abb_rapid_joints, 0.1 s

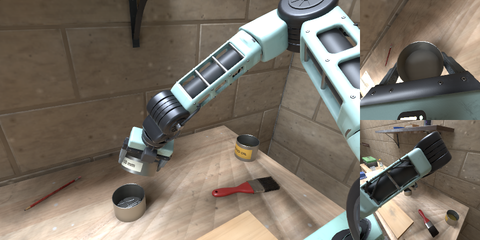R joints 30 58 66 123 71 -44 130, 708 59 124, 44 20 -87, -33 -87 -36, 98. Torso joints 781. Camera 218 198 530, 78 -42 -47, -47 -88 1
MoveAbsJ [30.1,58.5,65.7,123.3,71.4,-43.7,129.6], vmax, fine, tool0;
g_MoveTo 98.0;
Set_torso [780.6];

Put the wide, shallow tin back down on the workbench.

MoveAbsJ [32.3,59.0,62.0,122.0,65.8,-44.2,124.9], vmax, fine, tool0;
g_MoveTo 88.1;
Set_torso [779.0];
